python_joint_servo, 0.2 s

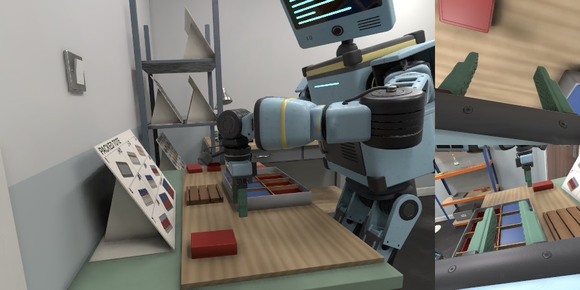R joints 50 50 -43 95 -33 62 -88, 449 -155 192, -4 100 0, 100 4 0, 31. L joints 86 48 -77 90 -101 90 -138, 511 301 86, -1 0 -100, 2 -100 0, 75. Torso joints 490. Base. Camera 610 909 344, -8 -98 -16, -99 9 -5
right.servo_j([0.867, 0.876, -0.759, 1.651, -0.570, 1.087, -1.532])
right.gripper.move(0.031)
left.servo_j([1.502, 0.841, -1.343, 1.575, -1.769, 1.566, -2.414])
left.gripper.move(0.075)
torso.move(0.490)
base.move(0.000, 0.000, 0.000)

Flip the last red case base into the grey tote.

left.servo_j([1.523, 0.804, -1.339, 1.380, -1.773, 1.548, -2.572])
left.gripper.move(0.078)
